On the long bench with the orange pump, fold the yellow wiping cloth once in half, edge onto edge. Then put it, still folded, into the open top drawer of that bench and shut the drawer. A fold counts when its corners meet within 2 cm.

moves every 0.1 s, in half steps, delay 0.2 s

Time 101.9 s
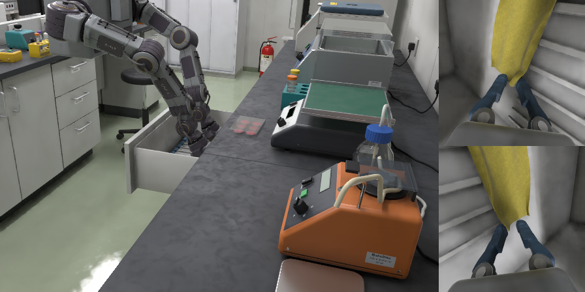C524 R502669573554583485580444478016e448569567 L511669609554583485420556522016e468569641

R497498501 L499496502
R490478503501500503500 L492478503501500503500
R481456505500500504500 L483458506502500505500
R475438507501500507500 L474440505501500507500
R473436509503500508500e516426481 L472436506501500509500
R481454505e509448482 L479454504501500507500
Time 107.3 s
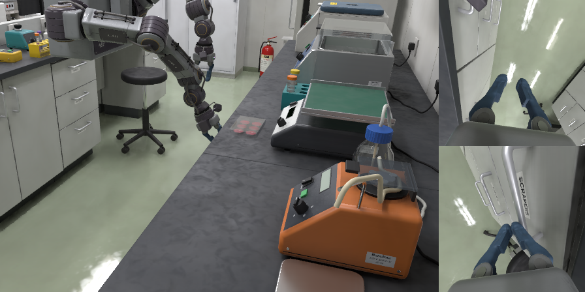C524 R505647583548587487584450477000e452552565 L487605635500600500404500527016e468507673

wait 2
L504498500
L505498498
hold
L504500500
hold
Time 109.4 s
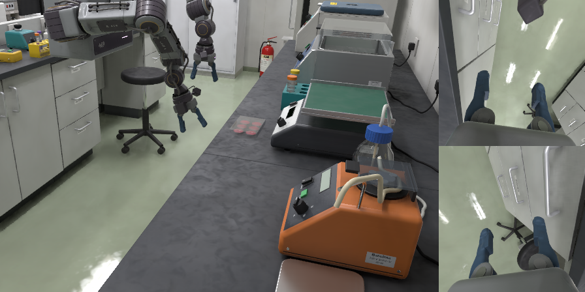C524 R482636589537592490589462476071e451538561 L488605635500600500404500527072e468507673

hold
hold
hold
L497500501
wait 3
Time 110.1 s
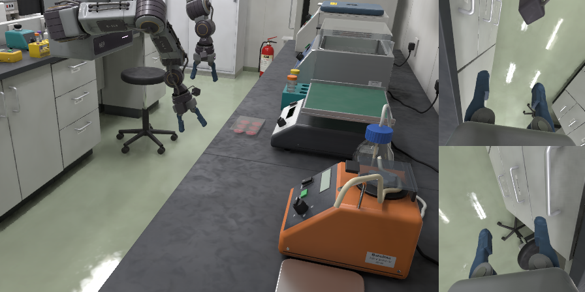C524 R482636589537593490589462476071e451538561 L488605635500600500404500527072e468507673

hold
hold
hold
hold
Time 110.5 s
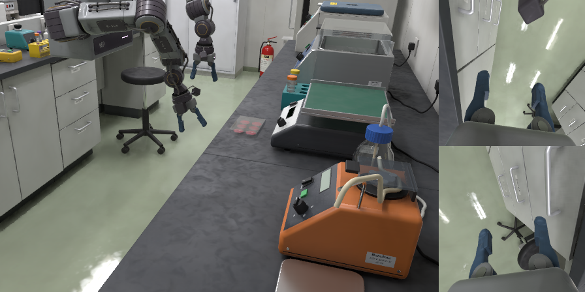C524 R482636589537593490589462476071e451538561 L487605635500600500404500527072e468507673

hold
hold
hold
hold
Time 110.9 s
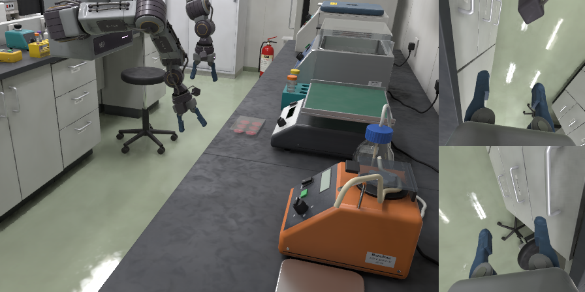C524 R482636589537593490589462476071e451538561 L487605635500600500404500527072e468507673

done
